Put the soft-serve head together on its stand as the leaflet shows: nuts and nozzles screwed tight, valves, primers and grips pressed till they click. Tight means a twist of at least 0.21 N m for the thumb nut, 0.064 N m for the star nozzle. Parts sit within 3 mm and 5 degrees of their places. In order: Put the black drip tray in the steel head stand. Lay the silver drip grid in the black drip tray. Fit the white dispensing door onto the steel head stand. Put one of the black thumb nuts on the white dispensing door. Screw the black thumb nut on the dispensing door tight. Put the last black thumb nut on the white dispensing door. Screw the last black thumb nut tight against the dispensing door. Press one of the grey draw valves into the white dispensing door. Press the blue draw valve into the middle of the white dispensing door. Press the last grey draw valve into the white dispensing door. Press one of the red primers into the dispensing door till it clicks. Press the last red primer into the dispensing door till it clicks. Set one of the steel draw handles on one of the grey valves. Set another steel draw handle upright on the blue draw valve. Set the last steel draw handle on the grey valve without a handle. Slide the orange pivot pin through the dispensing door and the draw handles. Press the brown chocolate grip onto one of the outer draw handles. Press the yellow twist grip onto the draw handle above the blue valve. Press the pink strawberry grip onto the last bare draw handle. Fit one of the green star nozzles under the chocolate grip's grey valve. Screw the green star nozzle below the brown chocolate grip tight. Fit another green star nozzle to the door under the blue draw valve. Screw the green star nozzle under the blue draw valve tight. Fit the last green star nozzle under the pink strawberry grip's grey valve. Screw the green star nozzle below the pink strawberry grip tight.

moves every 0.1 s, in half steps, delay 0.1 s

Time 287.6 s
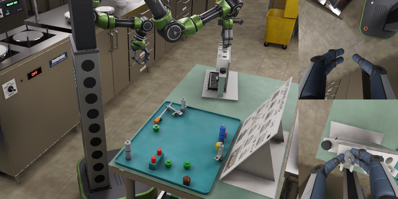C532 R600671665504600492510492401013t500484644i512514646m488515646e522636620 L486721722519598507408520467020t500519645i512482647m488482647e414641697

hold
hold
R498492500500500500500
hold
hold
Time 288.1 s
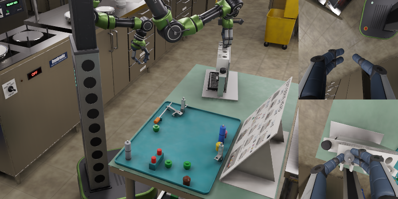C532 R600670665504600492510492401013t500484644i512514646m488515646e522636620 L486721723519598507408520467020t500519645i512482647m488482647e413641697

R496498499
hold
hold
hold
R498498500
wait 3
Rt500518492
Rt500509497i500492498m500492498
Rt500499500i500501500m500500501
Rt500498500i500502500m500502500
Rt500497500i500502500m500503500
Rt500497499i500503499m500504499
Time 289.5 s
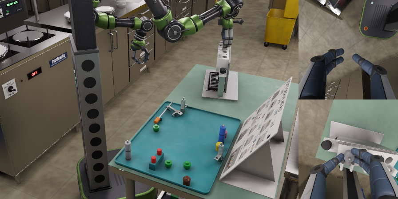C532 R600670665504600492510492401018t500482645i512516647m488517647e522635621 L486721722519598507408520467020t500519645i512482647m488482647e414641697

Rt500497500
Rt500499500i500503500
Ri500504500
R496490497t500499501m500501501
R496478497t500498501
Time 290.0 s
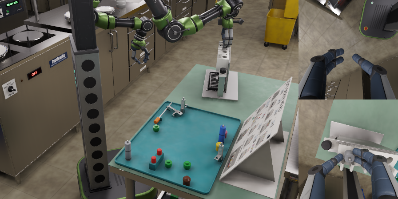C532 R600670665504600492510492401023t500479644i512519646m488520646e522635621 L486721723519598507408520467020t500519645i512482647m488482647e414641697

R499458496m500501501
R499440492m500501500
R500434467500506500500t500499500
R499440435500512500500
